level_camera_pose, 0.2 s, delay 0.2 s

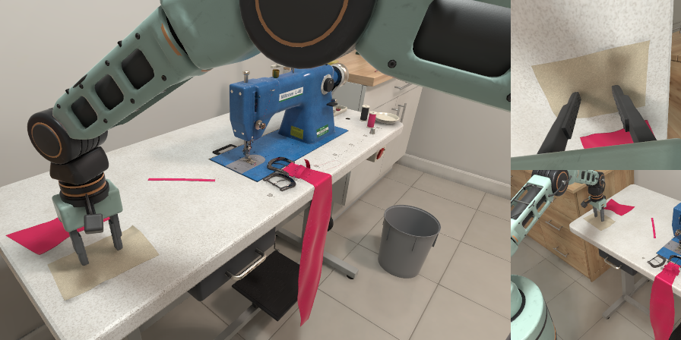R -259 413 438, 0 100 0, -75 0 -66, 47. Camera 425, 1 48 88, 100 -2 0
R435603360500600500425500434047

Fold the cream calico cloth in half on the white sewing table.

R435606360500600500425500434047
